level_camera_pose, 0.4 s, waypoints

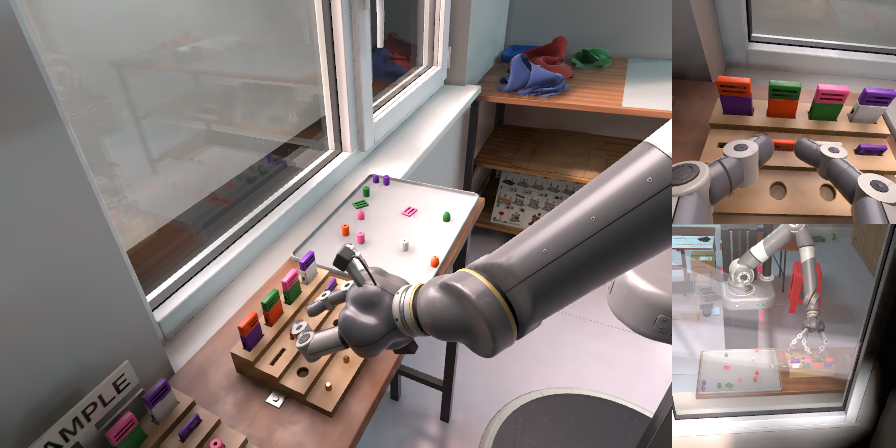R -75 473 459, -73 50 47, 51 -5 86, 17, tips 0 -21 176, 30 125 157, 0 19 178, -30 124 157. Camera 552, -5 56 83, 100 8 0
R481618365427550547551495586017t500500500i500500500m500500500r500500500

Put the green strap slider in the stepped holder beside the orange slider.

R482614366427550546550493587017m500499500
